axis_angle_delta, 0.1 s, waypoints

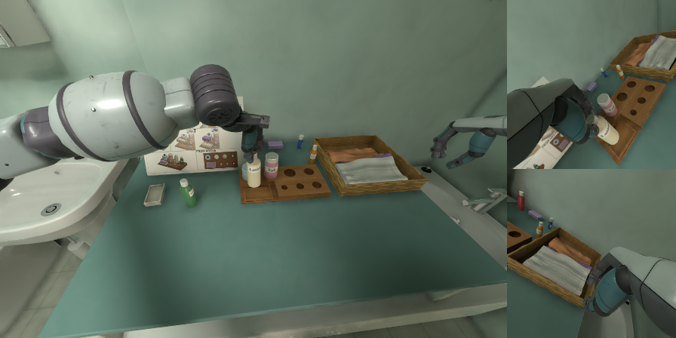R 617 -639 188, 5 0 -100, 100 0 5, 26, tips 22 35 153, 30 81 154, 6 82 155. L 692 -49 189, 3 -4 -100, -90 43 -4, 11, tips 22 -41 153, 30 -79 154, 6 -66 153. Base. Head -6 41. Camera 239 -9 529, 75 -7 -66, -10 -100 0

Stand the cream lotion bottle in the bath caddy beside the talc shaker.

right position: -0.1 0.1 0.0; rotation: -0.12 -0.81 0.58 0.9; gripper: 2.7; thumb: 0.0 -0.1 0.0
left position: 0.1 -4.5 -0.1; rotation: -0.54 -0.17 -0.82 0.7; gripper: 0.0; thumb: 0.3 -1.6 -0.5; index: -0.1 1.3 -0.4; middle: 0.0 0.1 -0.1
base: -0.1 0.0 0.0
head: -0.4 -0.2
